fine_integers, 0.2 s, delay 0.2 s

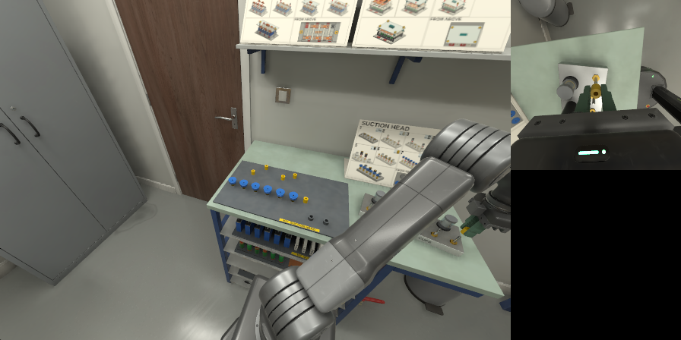R 500 -499 987, 0 0 -100, -100 3 0, 18. Base. Camera -88 28 1533, 73 28 -63, 36 -93 0
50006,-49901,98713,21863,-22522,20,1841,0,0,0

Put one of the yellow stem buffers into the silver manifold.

50021,-49871,96644,21864,-22524,14,1006,-1,-4,0
